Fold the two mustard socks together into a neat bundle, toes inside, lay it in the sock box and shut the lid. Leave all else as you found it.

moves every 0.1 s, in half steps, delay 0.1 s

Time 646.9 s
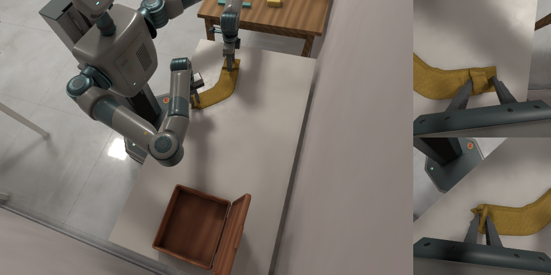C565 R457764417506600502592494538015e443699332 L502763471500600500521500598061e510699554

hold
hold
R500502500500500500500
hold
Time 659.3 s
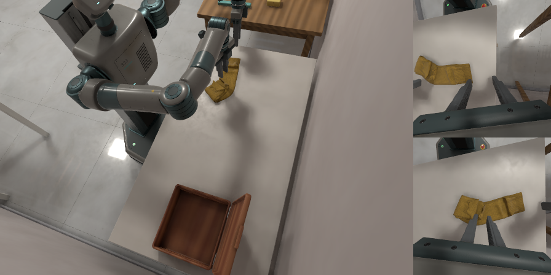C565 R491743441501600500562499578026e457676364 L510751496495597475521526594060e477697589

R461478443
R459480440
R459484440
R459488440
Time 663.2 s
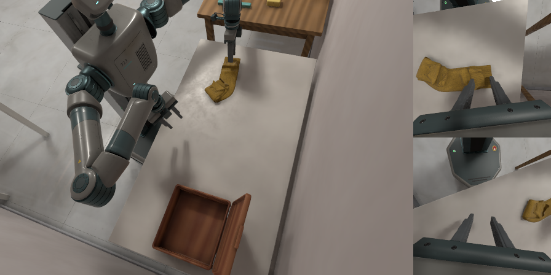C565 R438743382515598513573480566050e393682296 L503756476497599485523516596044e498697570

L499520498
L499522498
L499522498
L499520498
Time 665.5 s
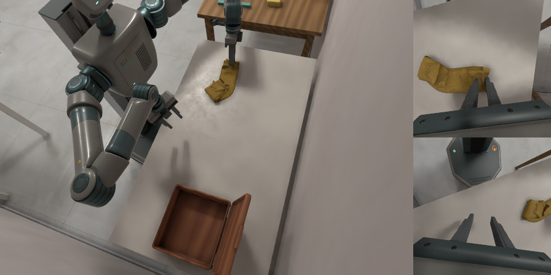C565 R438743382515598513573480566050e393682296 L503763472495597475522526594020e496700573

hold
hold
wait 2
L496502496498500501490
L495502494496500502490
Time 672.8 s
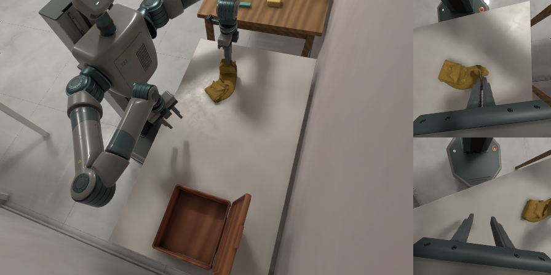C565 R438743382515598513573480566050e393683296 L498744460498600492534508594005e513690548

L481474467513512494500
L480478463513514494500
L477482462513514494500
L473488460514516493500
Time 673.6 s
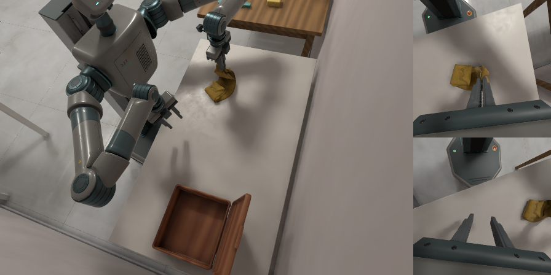C565 R438743382515598513573480566050e393682296 L491739446506599509550489586004e522682519

L470518457513518491500e496458397
L471520459513518489490
L470522461513518489500e490472398
L471524468513516489500e485470402
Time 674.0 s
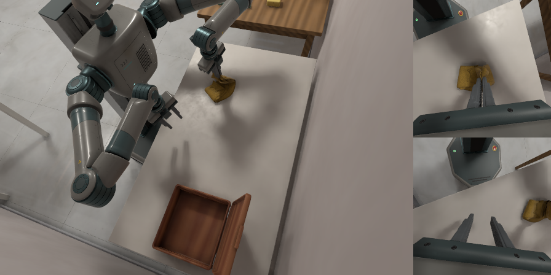C565 R438743382515598513573480566050e394682296 L486742439512598516557480579004e523675501

L472526471513514489500e483474406
L474530475512512488500
L476532478512512488500
L480532483511512490500
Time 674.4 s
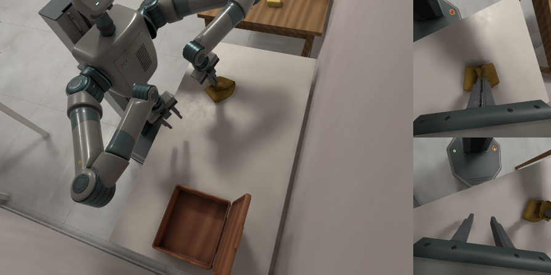C565 R438743382515598513573480566050e393682296 L481748433521595523563469571004e520671484

L484532486509510491500e483500435
L485530487507508492500e480488441
L487526491505506493500e480484450
L491516495504506496500
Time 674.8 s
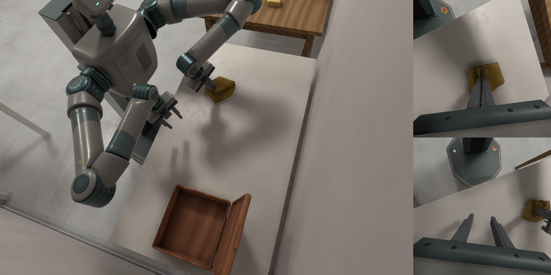C565 R438743382515598513573480566050e393682296 L479753430528592527565461566004e518670472

hold
hold
hold
L498498501
hold
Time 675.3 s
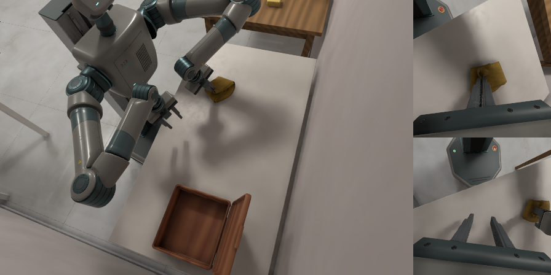C565 R438743382515598513573480566050e393682296 L478755430529591528566459564004e516669468

L497500499
L496504496500502500500
L492506493500504500500
L491508491500506500500
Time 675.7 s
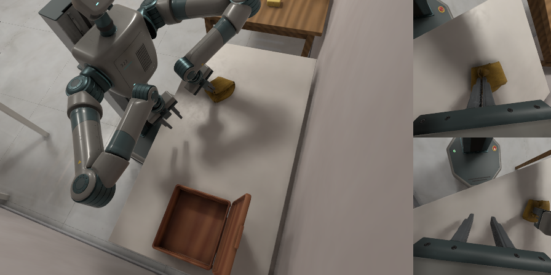C565 R438743382515598513573480566050e393682296 L478755429529591528566459563004e516669467

L491508491500506500500
L491508491500506500500
L492506493
hold
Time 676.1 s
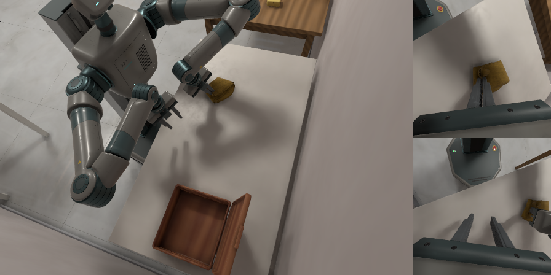C565 R438743382515598513573480566050e393682296 L476757427530591527568459561004e515670464

hold
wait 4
L500500504
hold
hold
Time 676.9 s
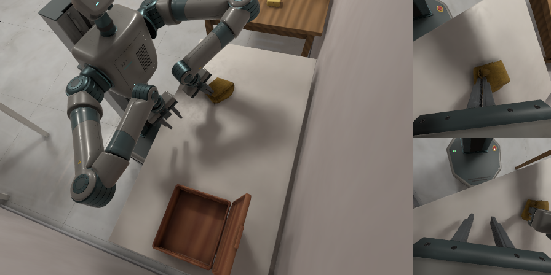C565 R438743382515598513573480566050e393682296 L476757427530591527568459561004e515671463

hold
hold
L498498501496502504520
L496498500491502509500
L495498498486500516500
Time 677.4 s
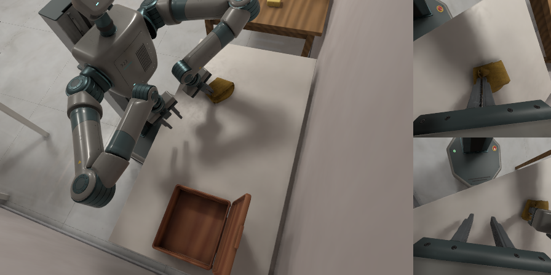C565 R438743382515598513573480566050e393682296 L476757427530591527568459561004e515671464

L492500497483500520500
L491500495482502522500
L488500493482504522500
L487502491484504521500
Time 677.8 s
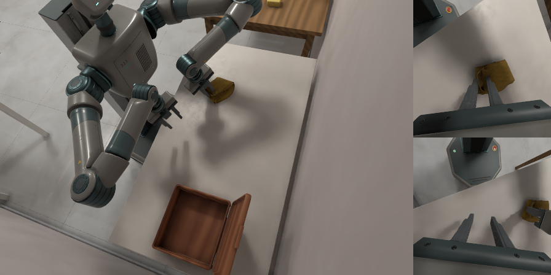C565 R438743382515598513573480566050e393683296 L475757426522596519572471563024e519673473

L487502491483504520500
L487504491486504516500
L487502491487502513500
L490502494491502509500
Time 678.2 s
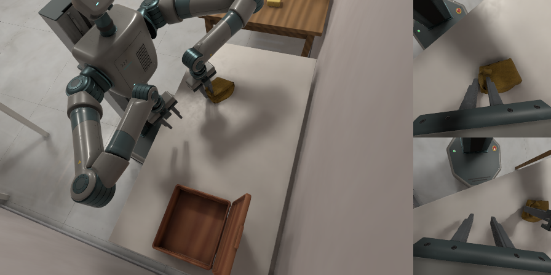C565 R438743382515598513573480566050e393683296 L473758424510599508576488563024e522677482

hold
hold
hold
L486500494498500505500
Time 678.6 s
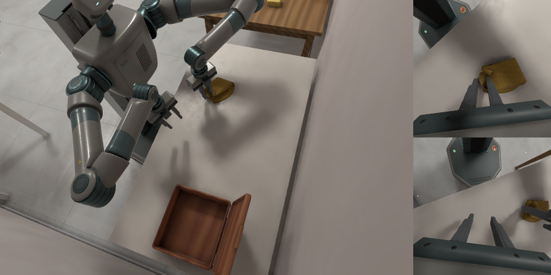C565 R438743382515598513573480566050e393683296 L472758423506600504577493563024e522679484

L475498486495500509500
L468488480494500510500
L471472481493500508500
L481452489496496504500
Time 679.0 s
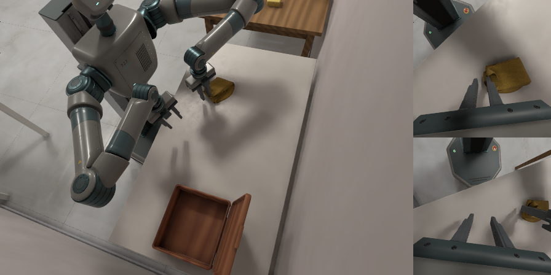C565 R438743382515598513573480566050e393682296 L469758421502600502577497563024e522680483

L494434501496494502500
L512426514498492501500
L526424530500488500500
L539432543500486500500
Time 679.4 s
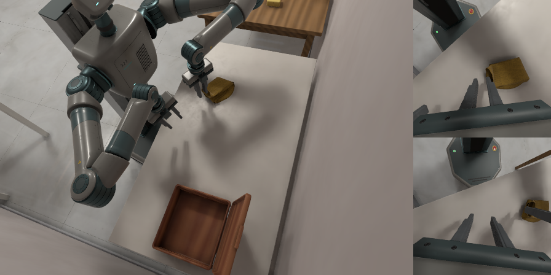C565 R438743382515598513573480566050e393682296 L467750420500600500576500565024e521674485

L546442553500484500500e499472588
L550458560500484500500e498482595
L552470564500484500500
L554480569502484499500
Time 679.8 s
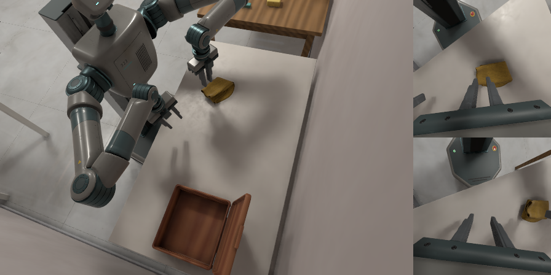C565 R438743382515598513573480566050e393682296 L475738428500600499570500572024e521669499

L556486573502482499500
L559488578500482500500
L560490582500482500500
L561492583500482500500
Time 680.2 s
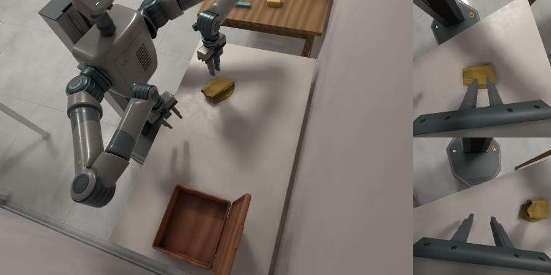C565 R438743382515598513573480566050e393683296 L484736440500600499562500578024e520670518

L560494582500482500500
L559494578500484500500
L556494577498488501500
L552496574496490502500e463526596
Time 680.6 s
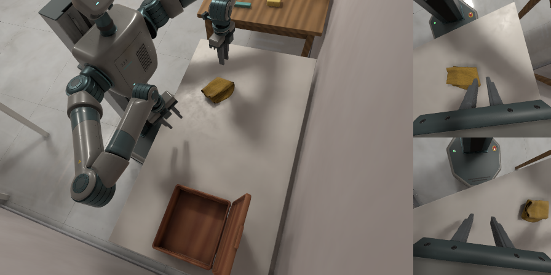C565 R438743382515598513573480566050e393683296 L495735454500600499554501584024e515675537

L549498572496490502500
L547498568496490502500
L544498566498492501500
L541498560498492501500
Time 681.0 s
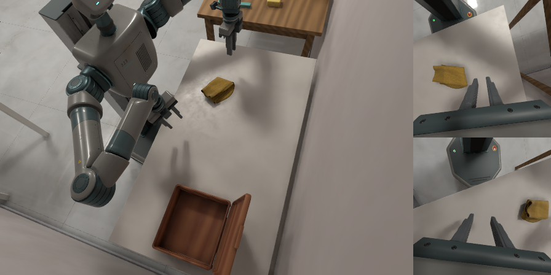C565 R438743382515598513573480566050e393683296 L503734467498600496548504587024e509680553

L538498555498494501500
L534500550498494501500
L528498542498494501500
L517498530
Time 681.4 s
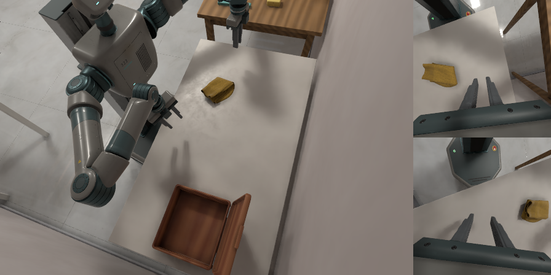C565 R438743382515598513573480566050e393683296 L510734477497600494545506589024e503684563

hold
hold
hold
hold
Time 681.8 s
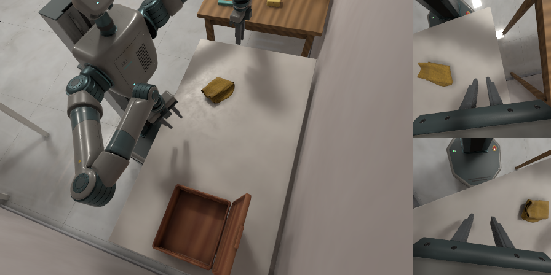C565 R438743382515598513573480566050e393683296 L513734481497600494543507590024e500686566

hold
L497498499
L496498497
hold
L496496497
hold
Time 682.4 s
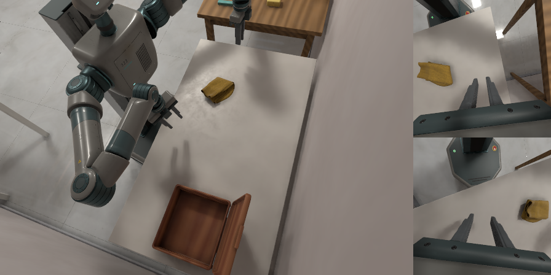C565 R438743382515598513573480566050e393683296 L512734480497600494543507590024e501686566

hold
hold
R509502513502500499504
R522504527
R536506542504500498500
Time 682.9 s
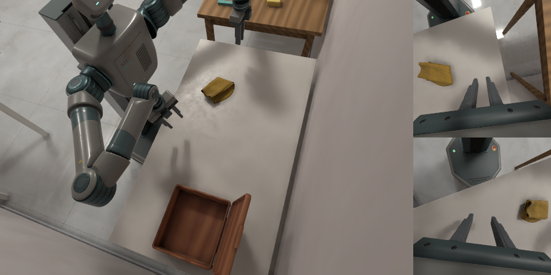C565 R439744383515598513573480566054e394683296 L512734480497600494543507590024e501685566

R544508549503502496500e568500529
R551510557504502496500e576504536
R553512563e579502537
R556512568504500494500
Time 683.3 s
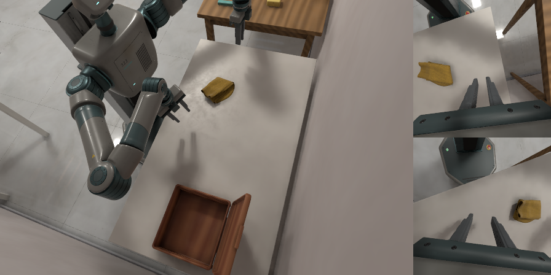C565 R447745392516598515573478565054e405683301 L512734480497600494543507590024e501685566

R560512571504500494500
R563512574505500493500
R565512573
R563512569505502493500 L497498499
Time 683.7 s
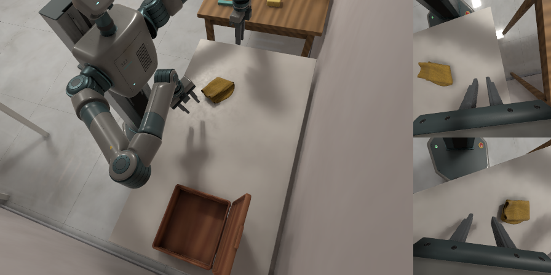C565 R458748404519597517572475564054e420684310 L513734480497600494543507590024e501685566

R560510566
R555510562505500493500e554514547
R553508557e549510545
R547510550504500496500e542512540
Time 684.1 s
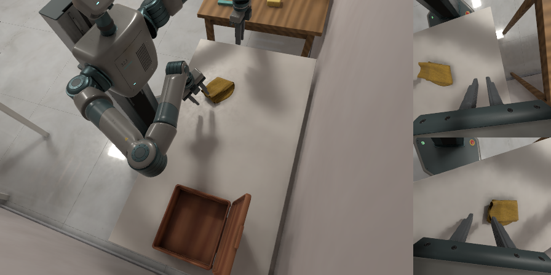C565 R468750415521596519572471563054e431687319 L513734480497600494543507590024e501685566

R538508541
R524506526503502496500
hold
R502500504501500497500
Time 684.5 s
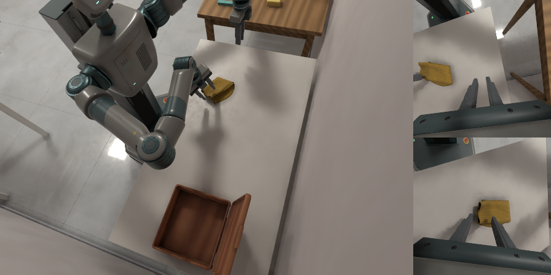C565 R474751422523595521572469563054e438688326 L513734480497600494543507590024e501685566

hold
hold
R499502503
R500510504
R501516506
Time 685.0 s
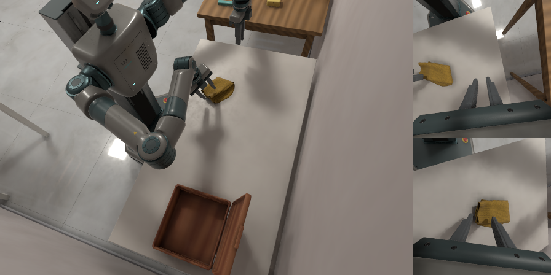C565 R474752422523595521571469563054e438689326 L512734480497600494543507590024e501685566

R502522508
R502524508
R502528508
R501528506
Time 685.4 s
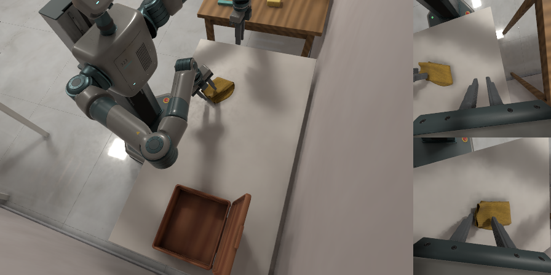C565 R475756424523595521571469563054e439691327 L513734480497600494543507590024e501685566

R503526505
R503522505
R502518504
hold
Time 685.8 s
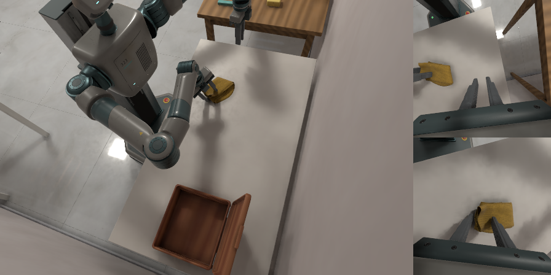C565 R476760425523595521571469563054e440695328 L512734480497600494543507590024e501685566

hold
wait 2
R501500502503500496488
R504500504505500493500
R504502504509500491500
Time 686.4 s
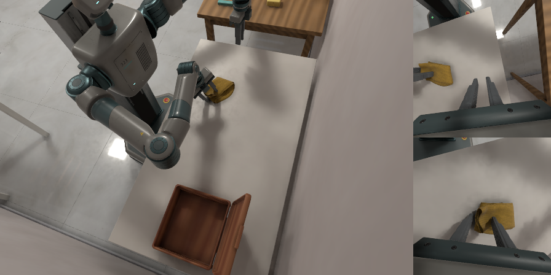C565 R476761425524595521571468562054e440696329 L512734480497600494543507590024e501685566

R503502505509500491500
R502502504505500493500
hold
R501502502501500497497
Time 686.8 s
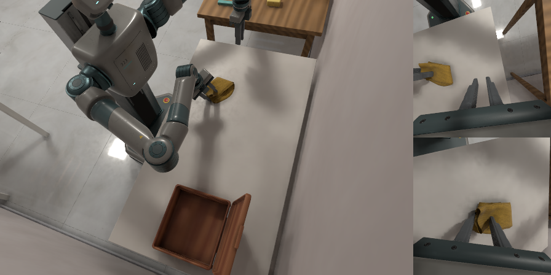C565 R477762426528593525570463561043e439699326 L512734480497600494543507590024e501685566

R501502502502500499509
hold
R498502501
hold
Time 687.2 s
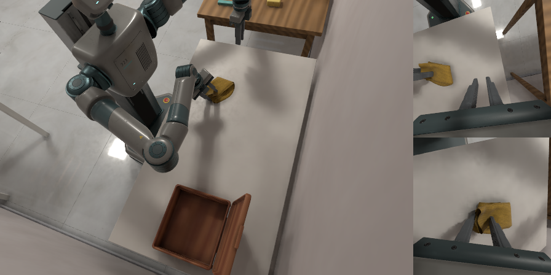C565 R477762426529592526569462561042e439699326 L513734480497600494543507590024e501685566

hold
R501502502503500496490
R502504504507500492490
R504504504510500488490
R504500504510500488496
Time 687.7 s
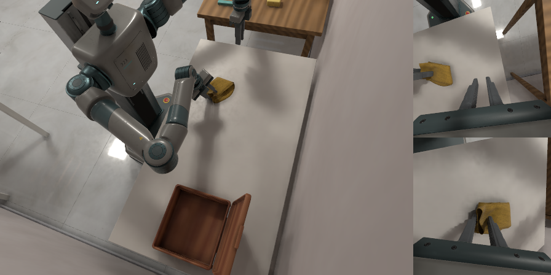C565 R478762426531591527568459560032e438700326 L512734480497600494543507590024e501685566

hold
R505502506504500496500
hold
hold
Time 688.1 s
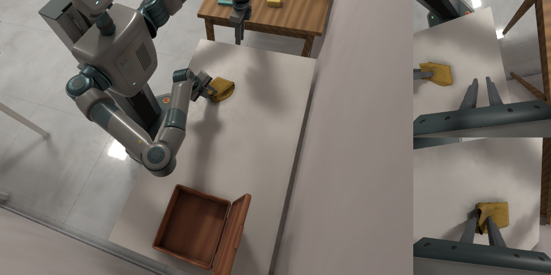C565 R478762427535589530567454558028e436703324 L512734480497600494543507590024e501685566

hold
hold
R498502501502500499504
hold
R497502499500500500497
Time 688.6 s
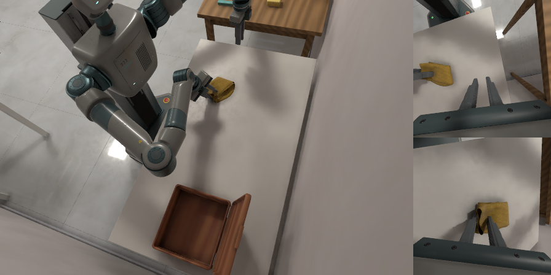C565 R479762427535588531566453558031e436703324 L512734480497600494543507590024e501685566

hold
R498502501
hold
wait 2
R498502501500500500504
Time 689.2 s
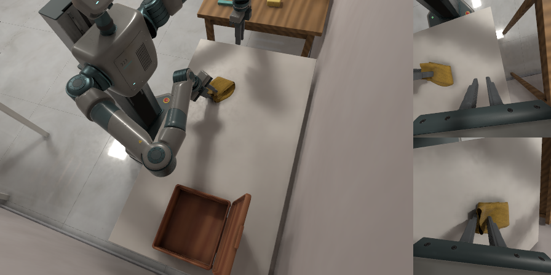C565 R478762427535589531567453558028e436703324 L512734480497600494543507590024e501685566

R498502501500500500490
R498502501500500500490
R502502504502500499490
R504498504500500500490
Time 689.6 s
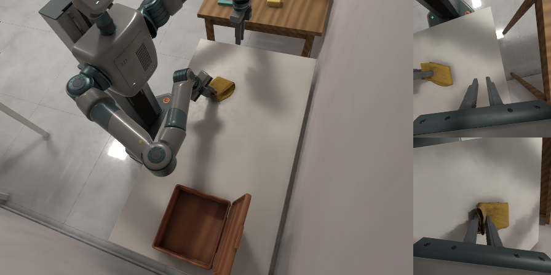C565 R479762427535589531567453558021e436703324 L513734480497600494543507590024e501685566

R503498505500500500492
R502500504500500500493
R500500500500500500495
R500500500500500500495
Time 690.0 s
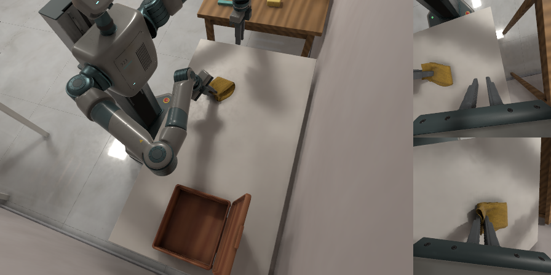C565 R480762428535588531566453558010e437703325 L512734480497600494543507590024e501685566

R497500499500500500495
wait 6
R500494500498500501500
R501486502497500504500
R502478504496500504500
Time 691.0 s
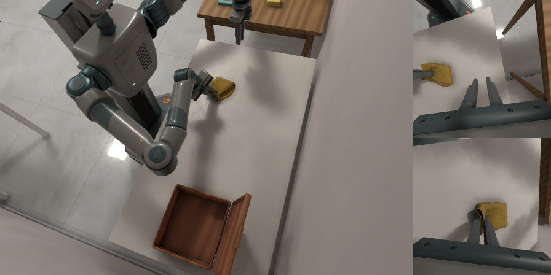C565 R480761428535588531566453558009e437703325 L512734480497600494543507590024e501685566

R504470504495500507500
R504466504495500507500e517456521 Le500500500
R505462506493500508500
R505462506493500508500
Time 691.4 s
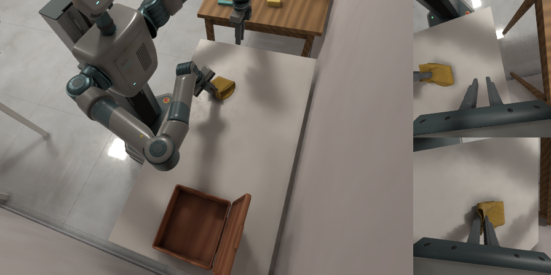C565 R481757429531591528568458560009e439698327 L513734480497600494543507590024e501685566

R505464506491500509500
R505468506491500509500
R504470504493500508500
R504474504495500507500
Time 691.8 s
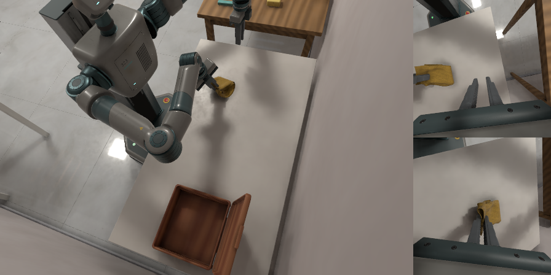C565 R482752430527593524570464562009e443690332 L513734480497600494543507590024e501685566

R504480503495500507500
R502486504
R499492503
hold
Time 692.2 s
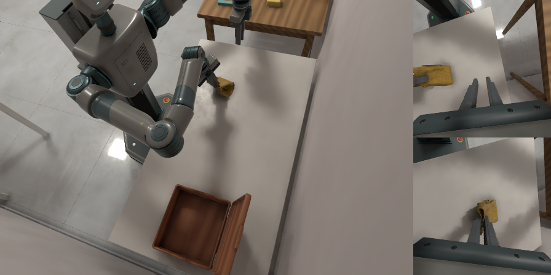C565 R483748431523595521571469563009e444686335 L513734480497600494543507590024e501685566

hold
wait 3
R499480503498502501500
R503462505497502504500
R503446505496504504500
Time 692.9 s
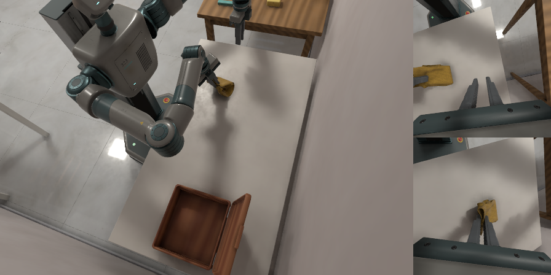C565 R483748431523595520572469563009e445685336 L513734480497600494543507590024e501685566

R502442504495504507500
R503444501495506507500
R501448497496506506500
R498454487497510504500
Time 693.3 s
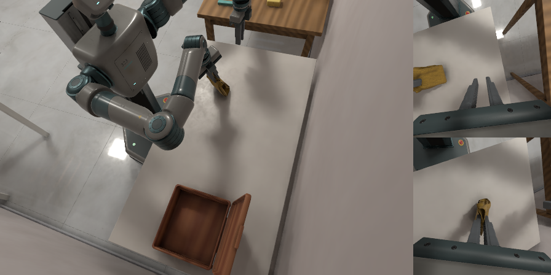C565 R484739432520597517574474562009e446678339 L512734480497600494543507590024e501685566

R493458477498512501500
R487460460498514501500
R481462444500514500500
R476464429500514500500
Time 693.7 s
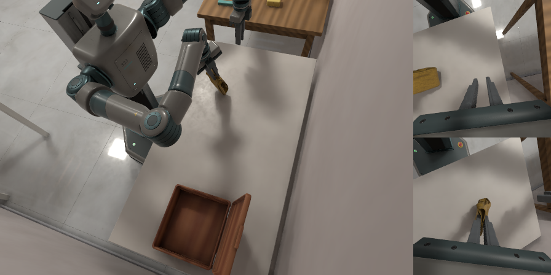C565 R483731428519597514578476557009e444673338 L513734480497600494543507590024e501685566

R474464415500516500500
R468466404498518501500e434482430
R466468396498518501500e428488426
R467474393498518501500e423492426
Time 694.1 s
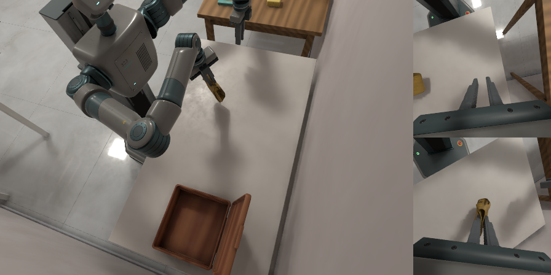C565 R480725415521597513583476550009e435670328 L512734480497600494543507590024e501685566

R470480394500518500500e423500431
R474484397500520500500e424502437
R476486398500520500500
R480484396498522501500
